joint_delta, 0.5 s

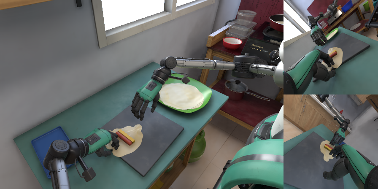R joints 67 35 -64 94 98 -60 -46, 487 9 67, 0 20 -98, 0 98 20, 62, tips 15 8 124, 21 85 125, 4 85 126, -12 86 122, -27 88 109. L joints 50 57 -49 85 121 -69 -81, 491 203 22, 1 -33 -94, -3 94 -33, 15, tips 15 -32 124, 24 -62 125, 7 -63 124, -10 -40 65, -21 -39 59. Torso joints 231. Base. Camera 150 411 611, 51 -57 -65, -74 -67 0

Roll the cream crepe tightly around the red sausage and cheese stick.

R500500500500500500500499t500500500i500500500m500500500r500500500l500499500 L489493509489520498482492t500493499i500504499m500504499r500500498l501500498 B500500500
